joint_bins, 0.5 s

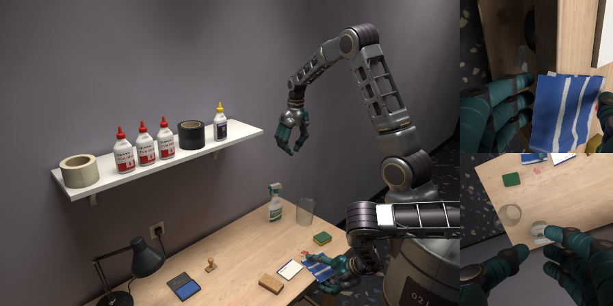R joints 102 9 -7 99 9 54 -93, -143 -821 1428, 0 0 -100, 94 -35 0, 24, tips 0 -28 232, 37 25 235, 0 25 234, -37 25 234. L joints -55 117 21 101 8 -51 125, -15 -454 844, -2 -59 -81, -4 -81 59, 115, tips 0 127 229, 37 -15 235, 0 -16 235, -37 -16 235. Torso joints 462. Camera 1111 103 2103, -60 -68 -42, -75 66 -1

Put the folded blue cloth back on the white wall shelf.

128 128 128 128 128 128 128 31 128 128 128 128 128 128 128 128 128 128 128 128 117 128 128 126 130 127 137 152 128 133 126 128 128 128 128 128 128 128 128 128 128
